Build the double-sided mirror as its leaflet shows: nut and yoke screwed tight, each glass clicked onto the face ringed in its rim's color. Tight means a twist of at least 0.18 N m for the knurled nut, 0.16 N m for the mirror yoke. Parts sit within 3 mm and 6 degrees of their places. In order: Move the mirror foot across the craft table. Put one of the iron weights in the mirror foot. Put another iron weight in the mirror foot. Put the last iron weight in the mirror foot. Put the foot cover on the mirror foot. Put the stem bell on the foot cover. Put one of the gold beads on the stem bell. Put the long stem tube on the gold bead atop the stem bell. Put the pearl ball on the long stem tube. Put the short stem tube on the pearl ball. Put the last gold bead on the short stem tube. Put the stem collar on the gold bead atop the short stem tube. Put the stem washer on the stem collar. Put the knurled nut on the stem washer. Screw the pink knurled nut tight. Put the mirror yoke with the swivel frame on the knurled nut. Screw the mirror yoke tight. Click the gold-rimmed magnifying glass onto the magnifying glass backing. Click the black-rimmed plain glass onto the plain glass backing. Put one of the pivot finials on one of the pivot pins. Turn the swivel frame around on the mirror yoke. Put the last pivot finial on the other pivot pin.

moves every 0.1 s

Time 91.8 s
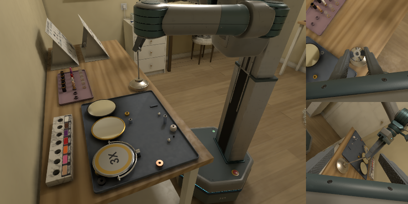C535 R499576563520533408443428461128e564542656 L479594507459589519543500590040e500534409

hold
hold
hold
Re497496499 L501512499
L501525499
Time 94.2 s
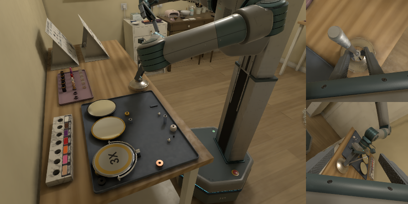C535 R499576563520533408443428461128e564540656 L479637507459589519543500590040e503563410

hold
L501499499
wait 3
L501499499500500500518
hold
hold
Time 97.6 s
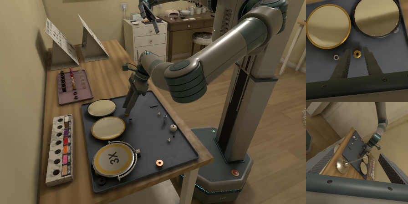C535 R499576563520533408443428461128e564540656 L468643435457589485467500594037e525564367

hold
L501505499
L501510499
L500514499
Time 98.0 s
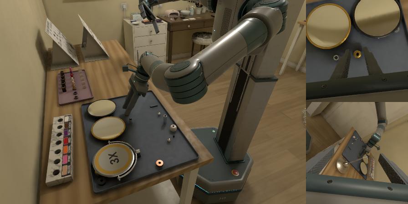C535 R499576563520533408443428461128e564540656 L468645435457589485467500594037e525565367

L500514499
L500510499
hold
hold
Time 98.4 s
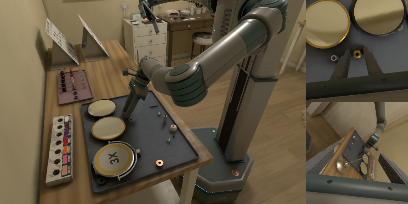C535 R499576563520533408443428461128e564540656 L468649434457589485467500594037e525567367

hold
L501499499500500500463
hold
hold
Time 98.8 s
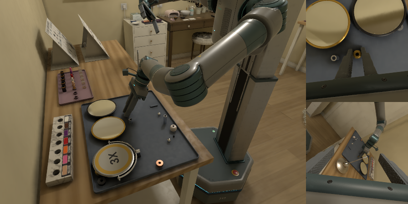C535 R499576563520533408443428461128e564540656 L468649434457589485467500594023e525567367

hold
L501497499
L501484499
L502469501e496482497
L502453508500504501500e493472497
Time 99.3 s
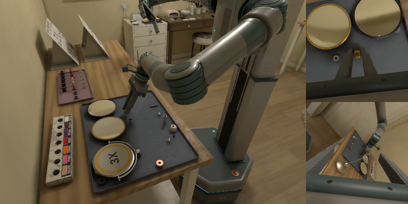C535 R499576563520533408443428461128e564540656 L468643435457589485467500595023e525565367

L504444516500508500500e490466500
L505443529500513500500
L507446540500515500500
L509451549500517500500
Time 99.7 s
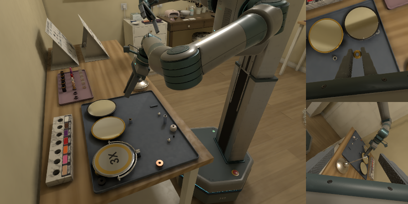C535 R499576563520533408443428461128e564540656 L469624445455589492482500598023e521554368

L510454553500519500500e478474525
L509456555500520500500e478473527
L510458555500521500500e479473529
L510458555500521499500e480474531
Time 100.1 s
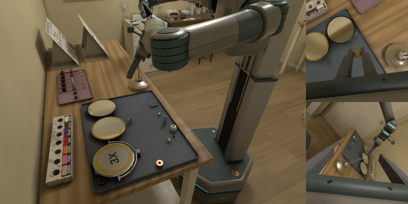C535 R499576563520533408443428461128e564540656 L472609464454589502505500600023e513545377

Re498500500 L510457556500520500500e481472532
Re498500500 L510457556501520500500e482472534
L511457556501519500500e484472535
Re498502499 L511459557501518500500e484474538
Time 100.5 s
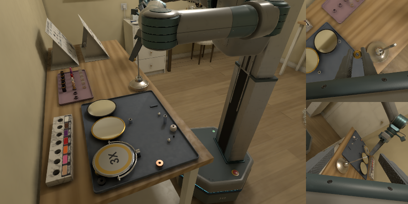C535 R499576563520533408443428461128e564540656 L475595483456589513528500596023e507535388

L512462557500516500500
L511473556500513500500
L510487552500510500500
L507503538
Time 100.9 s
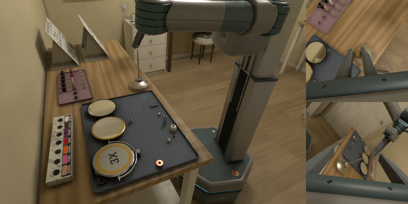C535 R499576563520533408443428461128e564540656 L478587503459589518542501591023e502529403

L505512524
L503513510
hold
hold
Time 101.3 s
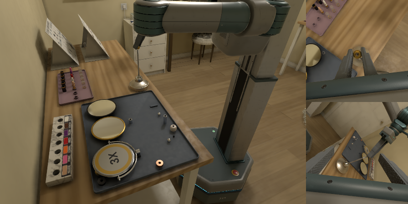C535 R499576563520533408443428461128e564541656 L479591507459589519543500590023e500532409

hold
hold
hold
L501500499
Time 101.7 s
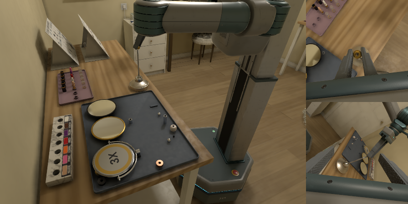C535 R499576563520533408443428461128e564540656 L479591507459589519543500590023e500532409

L501502500
L501504500
L501505501
L501505500
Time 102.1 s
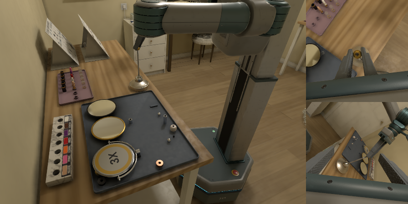C535 R499576563520533408443428461128e564541656 L479592507459589519543500590023e500533409

L501505500
L501504499
hold
L501500499
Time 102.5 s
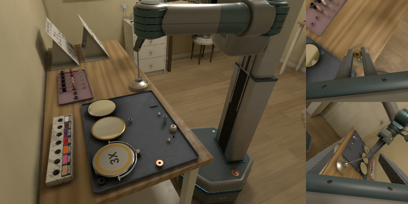C535 R499576563520533408443428461128e564541656 L479594507459589519543500590023e500534409

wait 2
L501513500e499508501
L501526500e499515501
L501539500
L501543500
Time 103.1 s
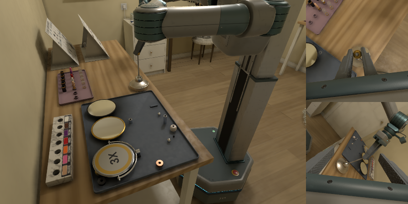C535 R499576563520534408443428461128e564541656 L479601507459589519543500590023e500538410

L501544500
L501544500
L501546500
L501545500e504532501
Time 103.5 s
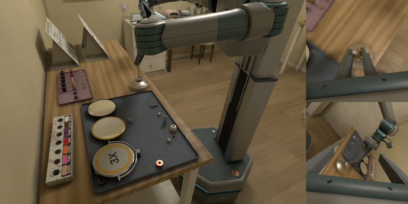C535 R499576563520534408443428461128e564541656 L479617507459589519543500590023e500549410

L501540501e504527502
L502533499e503520501
L502524499
L502516499
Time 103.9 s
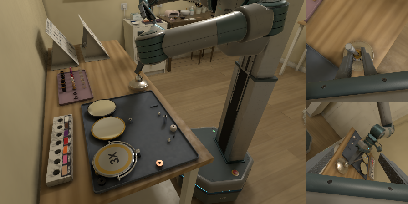C535 R499576563520533408443428461128e564541656 L479629508459589519543500590023e501557411

L501508499
hold
hold
hold
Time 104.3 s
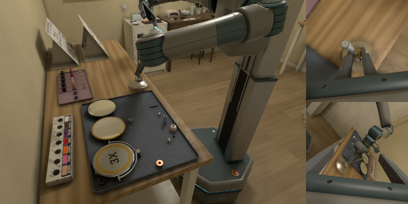C535 R499576563520533408443428461128e564541656 L479631508459589519543500590023e502558411

hold
L501499499500500500516
hold
hold
hold
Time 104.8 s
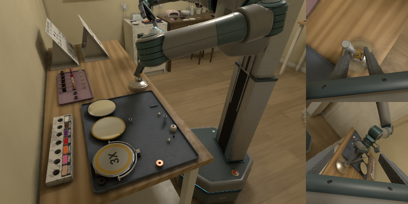C535 R499576563520533408443428461128e564541656 L479631508459589519543500590039e502558411

L506495497
L516487492
L528480484
L537475476
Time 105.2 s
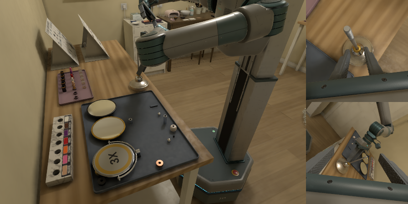C535 R499576563520533408443428461128e564541656 L484627505459589520543500590039e502557408

L537480464500499499500e506489471
L530490450499497498500e511492459
L523501439498492495497e516497452
L520508434497487493507e518499452
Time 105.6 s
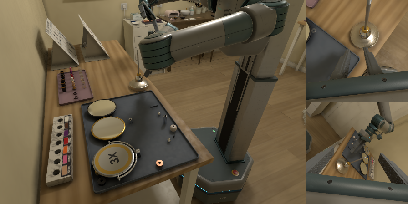C535 R499576563520533408443428461128e564541656 L494624488461590517539500592036e505554396

L519509434496483490507
L519509437496481489500
L518507441497480488500
L518506444497480488500e521498462
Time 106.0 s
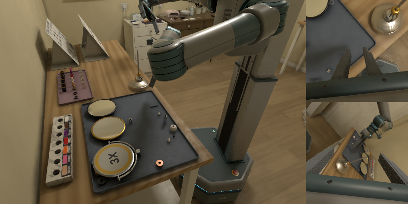C535 R499576563520533408443428461128e564541656 L500627467470595506517499598035e513555381

L518505447498480488496e522496463
L518506448498480487500e524496463
L517506447500480487500e530497460
L517506446500480487500
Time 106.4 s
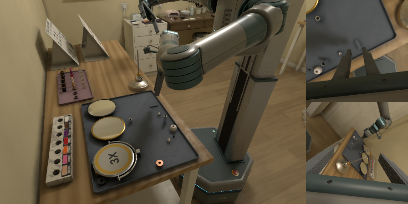C535 R499576563520533408443428461128e564541656 L506629450484599500494499600031e521554367

L517506443501480488500
L519507441502481489500
L519508442502483490500
L518508446502487492500e547494461
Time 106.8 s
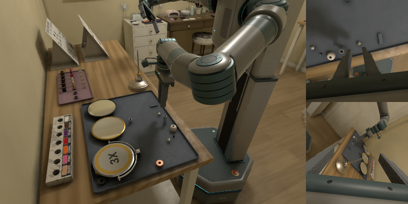C535 R499576563520533408443428461128e564541656 L512632430497600500472499596031e537554351

L513509457501492495500
L509514470
L505515483
L503511493
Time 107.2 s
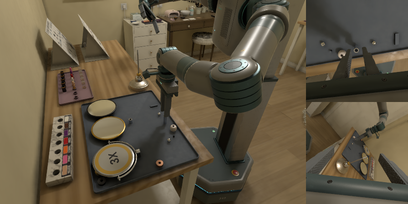C535 R499576563520533408443428461128e564541656 L515637420500600501467499595031e548553343

hold
hold
hold
L501507499
L500515499
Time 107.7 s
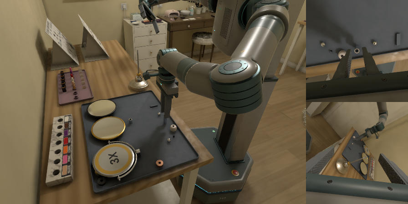C535 R499576563520533408443428461128e564541656 L515638420500600500467500595031e548554343

L501521499500499500500
L501521499
L501514499
hold
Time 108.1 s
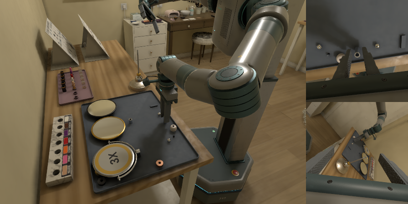C535 R499576563520534408443428461128e564541656 L515645420500600500467500594031e548558344

hold
hold
L501500500499500500469
hold
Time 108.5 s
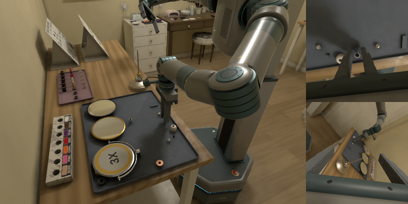C535 R499576563520533408443428461128e564541656 L515645420500600500467500594015e548558344

hold
hold
L501497499
L500486500
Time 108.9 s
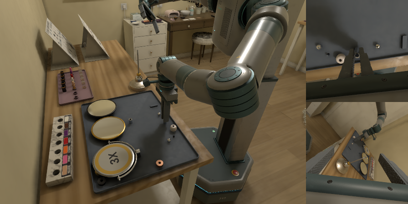C535 R499576563520533408443428461128e564541656 L515645420500600499467501594015e548558344

L500471501501501500500e498483498
L498455508501503500500e491475501
L496447516500507500500
L491447528500510500500
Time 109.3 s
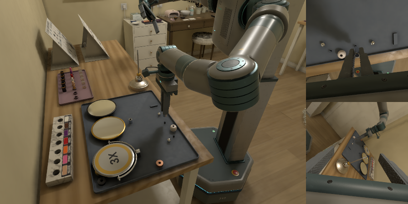C535 R499576563520533408443428461128e564541656 L514633422500600500470500595015e546551344

L486453539500512500500
L482460548500513499500
L480465552500514499500e449480545
L479467554500515500500
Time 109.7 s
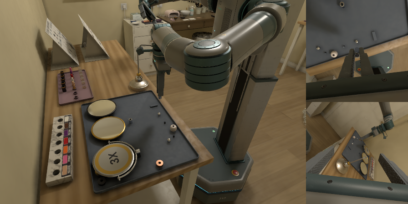C535 R499576563520534408443428461128e564541656 L508618437500600500484500599015e531545355

L479467555500515500500
L480467555500516500500
L481467554500517500500
L481468554501517501500
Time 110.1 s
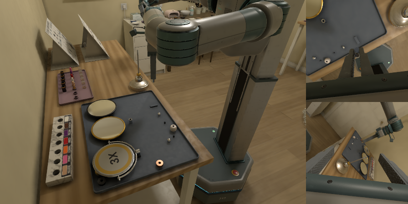C535 R499576563520533408443428461128e564541656 L501607456501600499503501600015e516538373

L480468554501516501500
L480468554501516500500
L480468555500516500500
L480468554500515501500
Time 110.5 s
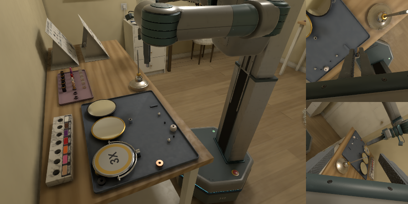C535 R499576563520533408443428461128e564541656 L493596475501600499522501597015e506532391

L480467554501514501500e483478556
L479468554501513501500
L479471554501511500500
L481480551500509500500
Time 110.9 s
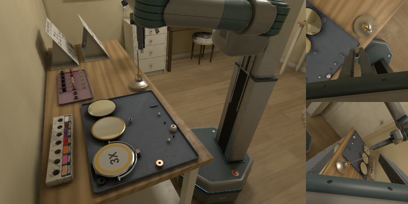C535 R499576563520533408443428461128e564541656 L486586493501600499538501593015e500524410

L483490546500507501500
L488504533
L493513520
L497513508
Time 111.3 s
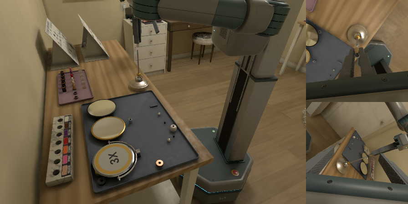C535 R499576563520533408443428461128e564541656 L481585507501600498543501590015e498524424

hold
hold
hold
hold
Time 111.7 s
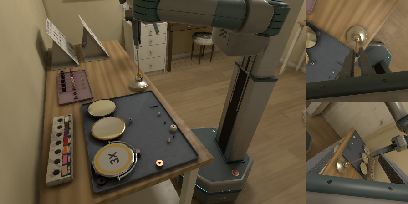C535 R499576563520533408443428461128e564541656 L480587507500600499543501590015e498525425

L501501498
L501502497
L501504497
L501504498
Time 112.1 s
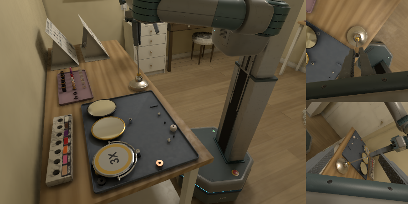C535 R499576563520533408443428461128e564541656 L480588507500600499543501590015e498526424

L501505498
L501505499
L502504499
L502502499
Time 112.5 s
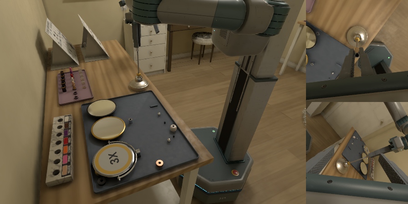C535 R499576563520533408443428461128e564541656 L480590507500600499543501590015e498527424

hold
hold
hold
L501511499
L501524499
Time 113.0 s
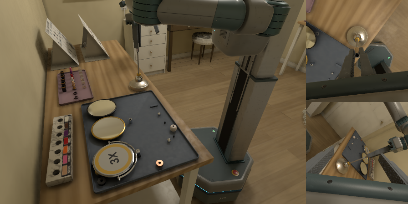C535 R499576563520533408443428461128e564541656 L480592507500600499543501590015e498527424

L501536499
L501539499501500500500
L501541498
L501541498
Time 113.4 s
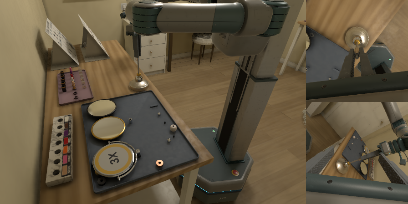C535 R499576563520533408443428461128e564541656 L480606507501600499543500590015e498535424

L501541499
L502540499
L501535499
L501528499
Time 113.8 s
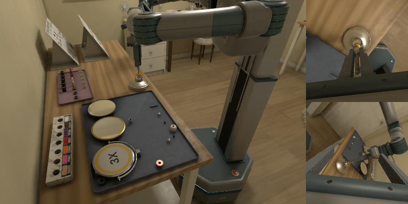C535 R499576563520533408443428461128e564541656 L480619507501600499543500590015e498544424

L501520499
L501514499
hold
L502503499
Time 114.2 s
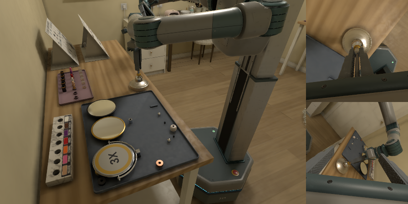C535 R499576563520533408443428461128e564541656 L480624507500600500543500590015e498548424

hold
hold
hold
L501499499500500500516
hold
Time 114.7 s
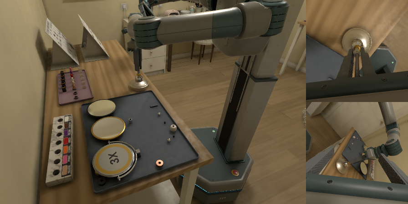C535 R499576563520533408443428461128e564541656 L480624507500600500543500590031e498548424

hold
hold
L508497496
L519493491
L531491482
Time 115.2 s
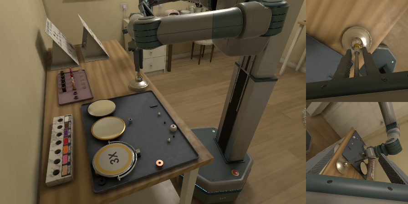C535 R499576563520533408443428461128e564541656 L482624506500600500543500590031e498547423

L539491472
L539496460500499500500
L533501449500497500500
L527505441500493499504
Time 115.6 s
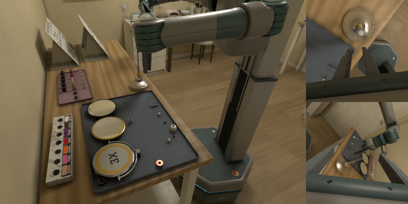C535 R499576563520533408443428461128e564541656 L494622494499600500542500591031e500547410

L524507438500490499500
L523508437500487499500e521502441
L523508437500485499500
L522507437499483499500
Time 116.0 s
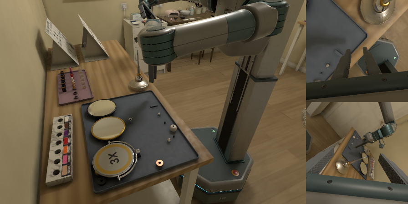C535 R499576563520533408443428461128e564541656 L502625473500600500529500596035e507548389

L522507437499482499500
L522507438499481500505
L522508438500481500500
L522508438500481500500e545503444
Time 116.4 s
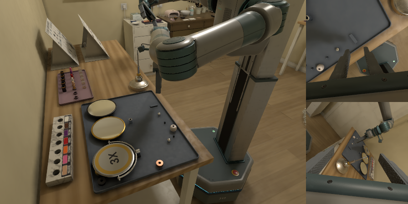C535 R499576563520533408443428461128e564541656 L509627452500600500508500600040e520550368

L521508438500481499500e549501445
L521507438500481500500e553499448
L522508438500482500500e557499451
L522509438500483500503e561498453
